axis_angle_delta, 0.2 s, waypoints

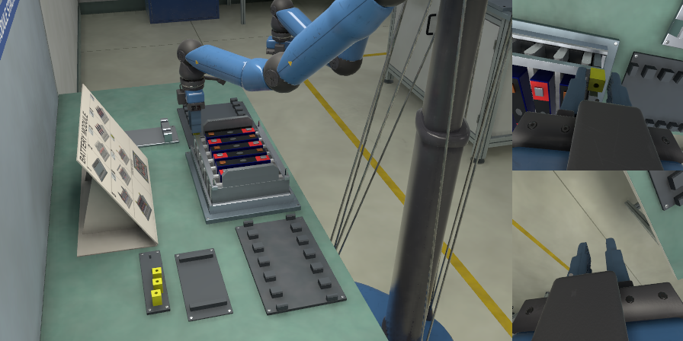R 337 -499 117, 0 0 -100, 100 -8 0, 24. L 556 -98 106, 0 0 -100, 36 -93 0, 31. Base. Camera 206 1384 895, 10 -84 -53, -99 -11 0

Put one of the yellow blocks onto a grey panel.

right position: 0.0 0.0 0.0
left position: -0.1 0.1 0.0; rotation: 0.11 0.99 -0.09 0.2
base: 0.0 0.0 0.0
